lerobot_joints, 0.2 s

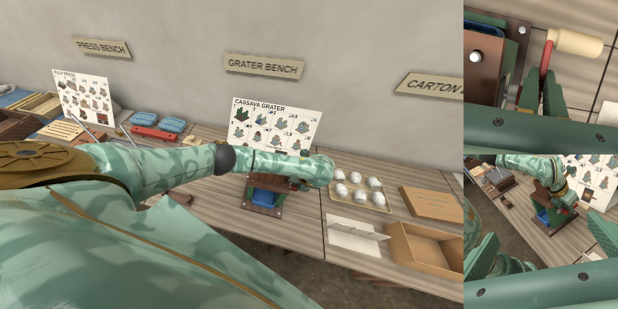R joints -23 64 30 115 -71 85 -94, 339 -313 1148, 21 91 -35, 97 -24 -5, 110. L joints 56 -1 -78 64 64 -98 -67, 503 -19 875, 29 9 -95, 30 -95 0, 7. Torso joints 424. Base. Camera 103 40 1454, 52 34 -79, 54 -84 0
{"right_j1.pos": -23.1, "right_j2.pos": 63.8, "right_j3.pos": 29.6, "right_j4.pos": 114.9, "right_j5.pos": -71.1, "right_j6.pos": 85.4, "right_j7.pos": -93.7, "right_grip.pos": 100, "left_j1.pos": 56.3, "left_j2.pos": -1.1, "left_j3.pos": -77.6, "left_j4.pos": 64.3, "left_j5.pos": 63.5, "left_j6.pos": -98.1, "left_j7.pos": -67.2, "left_grip.pos": 6, "t1.pos": 423.6, "forward.pos": 0.0, "left.pos": 0.0, "turn_left.pos": 0.0}

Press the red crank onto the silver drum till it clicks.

{"right_j1.pos": -23.0, "right_j2.pos": 63.9, "right_j3.pos": 29.5, "right_j4.pos": 114.7, "right_j5.pos": -71.1, "right_j6.pos": 85.5, "right_j7.pos": -93.8, "right_grip.pos": 100, "left_j1.pos": 56.6, "left_j2.pos": -2.6, "left_j3.pos": -77.8, "left_j4.pos": 62.1, "left_j5.pos": 63.3, "left_j6.pos": -97.7, "left_j7.pos": -67.7, "left_grip.pos": 0, "t1.pos": 423.5, "forward.pos": 0.1, "left.pos": 0.2, "turn_left.pos": 0.0}
